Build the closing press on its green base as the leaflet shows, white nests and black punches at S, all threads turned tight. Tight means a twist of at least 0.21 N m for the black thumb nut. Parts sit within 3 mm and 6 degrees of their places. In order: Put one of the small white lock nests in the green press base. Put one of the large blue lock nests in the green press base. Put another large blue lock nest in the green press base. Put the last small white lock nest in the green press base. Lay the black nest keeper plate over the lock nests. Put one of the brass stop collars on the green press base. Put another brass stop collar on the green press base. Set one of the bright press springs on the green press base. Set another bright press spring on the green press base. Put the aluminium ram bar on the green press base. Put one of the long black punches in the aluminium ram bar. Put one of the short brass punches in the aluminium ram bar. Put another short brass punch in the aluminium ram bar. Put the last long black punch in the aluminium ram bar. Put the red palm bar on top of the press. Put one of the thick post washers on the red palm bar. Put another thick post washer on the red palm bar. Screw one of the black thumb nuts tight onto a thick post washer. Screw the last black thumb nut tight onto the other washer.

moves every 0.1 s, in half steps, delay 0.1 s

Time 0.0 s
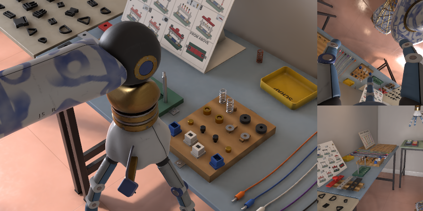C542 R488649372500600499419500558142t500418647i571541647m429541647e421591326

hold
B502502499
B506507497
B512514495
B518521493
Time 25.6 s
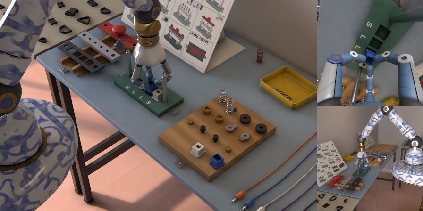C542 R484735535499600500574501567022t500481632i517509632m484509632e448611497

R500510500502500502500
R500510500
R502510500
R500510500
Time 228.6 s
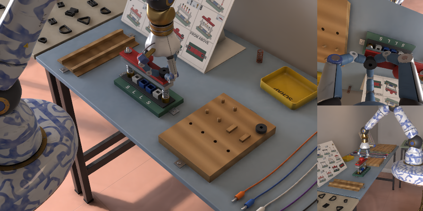C542 R494718523500600501463499593023t500481631i518509632m483510632e449603478

R502496502500606500500
R502496502500606500500
R502496502502606500500
R502496502500606502500
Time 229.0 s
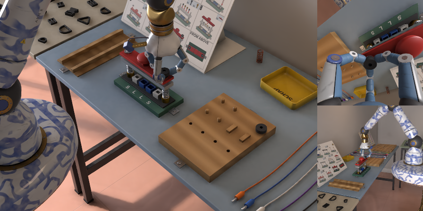C542 R494718523500600501538500592023t500480631i517509632m483509632e446602483

R502496500500606502500
R502498500500606502500
R502496500500606500500
R502496500500606500500
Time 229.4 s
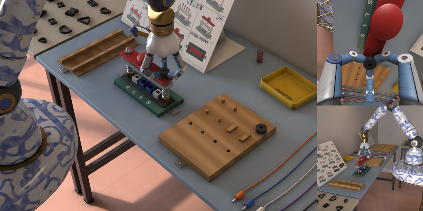C542 R494718523499600501592501539023t500480631i517509632m483509632e443602487

R502498500500606500500
R502498500500606502500
R502496500500608502500
R502496500500608500500i489497493m510495493
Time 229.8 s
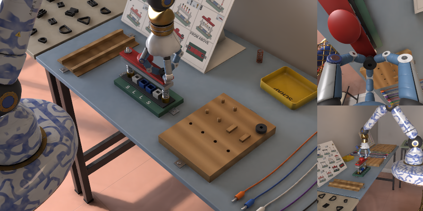C542 R494718523499600501588501453023t500480631i517509632m482509632e440603493

R500496500500606500500
R500496500500606502500
R500498500500606502500
R500498500500606500500
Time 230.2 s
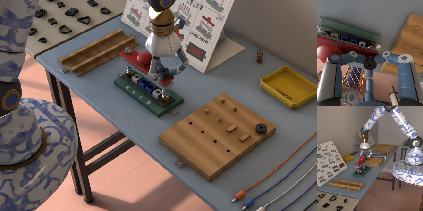C542 R494718523499600501539501408023t500481631i516509632m482509632e437604496

R500496500500598500500
R500496500500562500500
R500496500500524500500
hold
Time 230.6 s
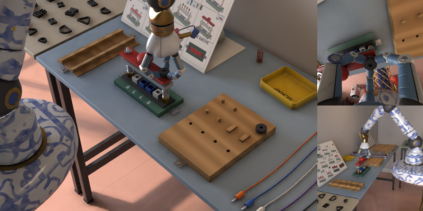C542 R494718523500600501483501401023t500481631i516510632m482510632e434605500

hold
Rt500504497i492497495m508495495
R500496500500498500500t500501499i497499498m503498498
Rt500499500i501500500m499500500
R500498500500490500500t500499500i501500500m499501500
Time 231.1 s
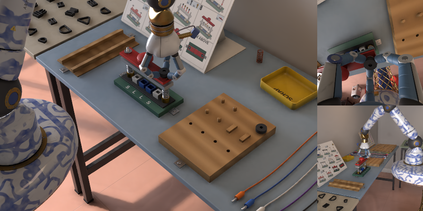C542 R494718523500600501484501401025t500480631i517510632m481510632e434605500

R500498500500454500500t500498500i501501500m499501500
R498498500500416500500t500498500i501501500m499501500
R500500498500398498500
R500500500500394498500
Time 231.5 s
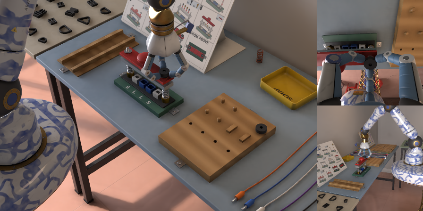C542 R494717523500600501534501406029t500478631i519511632m479511633e436604497

R500500500500394498500
R500500500500394498500t500499501i501500500
R500500500500394500500i502500500
R500498500498394500500t500499500
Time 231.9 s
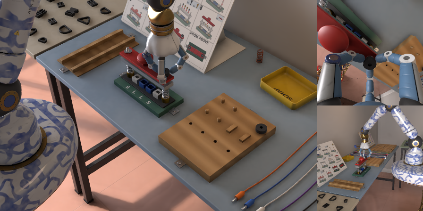C542 R494718523500600501586501449030t500477632i519512632m479512633e439603493

R500498500500394498500t500499500
R500498498500394498500
R500500498500394500500
R500500500500394500500
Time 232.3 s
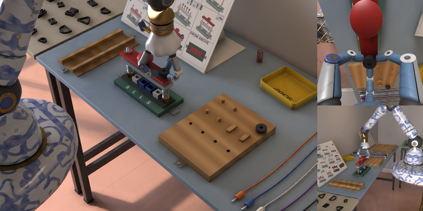C542 R494717523500600501594500533031t500476632i521512632m479512633e442602488

R500500500500394498500
R500500500500394498500
R500500500500394500500
R500500500500394500500
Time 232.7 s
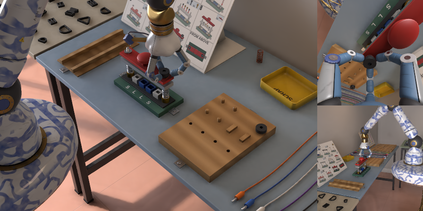C542 R494717523500600501552499585031t500476632i521512632m479512633e445602485

R500500498500394498500
R500500500500394498500
R500500500500394498500
R500500500500394500500
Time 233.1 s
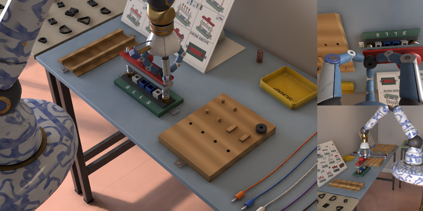C542 R494718524500600501468499595031t500476632i521512632m479512633e449603479

R500500500500394500500
R500500500500394498500
R500500498500394498500
R500498498500394498500
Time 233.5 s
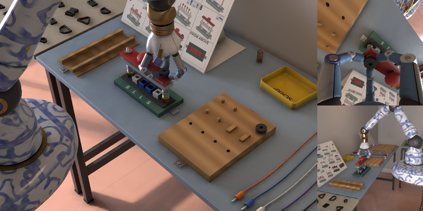C542 R494718523499600501411499545031t500476632i521512632m479512633e452604474

R500498500500394498500
R500500500500394498500
R500502500500394500500
R500500500500402500500t500503500i498499500m502499500
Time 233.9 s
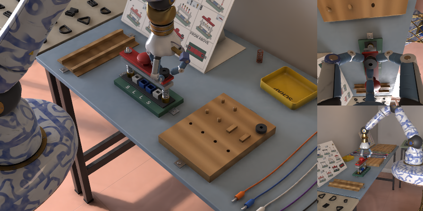C542 R494717523499600501405500469031t500476632i521512632m479512633e456606469

R500500500500438500500t500505500i496498500m504498500
Ri496498500m504498500
Rt500501499i497499498m503498498
R500500500500510500500t500506495i489494492m511494492
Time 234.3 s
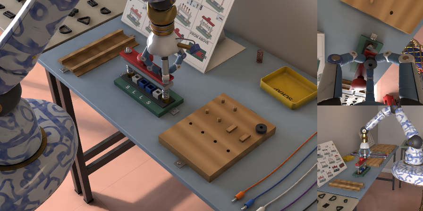C542 R494717523499600501417500444026t500480632i518510633m481510633e458607468

R500500500500546500500t500512492i482490486m518490486
R500498500500584500500t500512492m518490486
R500496500500602500500t500511494i483492488m517490488
R500496502500606500500t500510495i484493490m516490489
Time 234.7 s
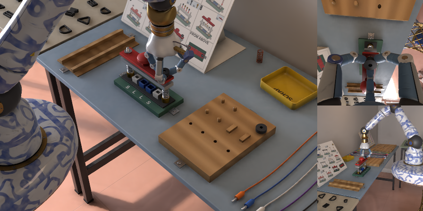C542 R494718523499600501402499482022t500482630i517508631m483510631e456606470

R500496502500608500500t500509495i485494490m514491490
R500496502500608502500t500508495i485494491m513491491
R500496502500606502500t500507496i486495492m512492492
R500496502500606500500t500506496i487496492m511493492
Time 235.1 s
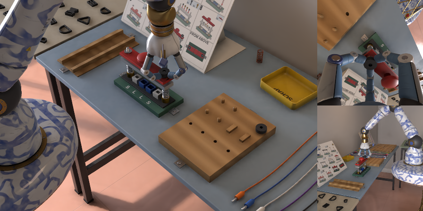C542 R494718523499600501424499565022t500482631i518508631m483510631e451604476

R502498502500606500500i488496493m510493493
R502498502500606502500i488497493
R502498502500606502500i489497493m509494493
R502498502500606502500
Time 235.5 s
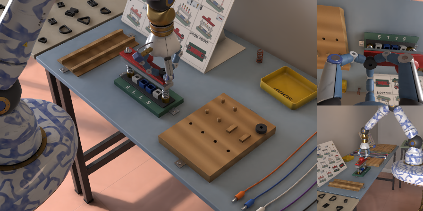C542 R494718523499600501491499600023t500481631i518508632m483510632e448603481

R502496502500606500500
R502496502500606500500
R502498502500606500500i488497493m510493493
R502498500500606502500
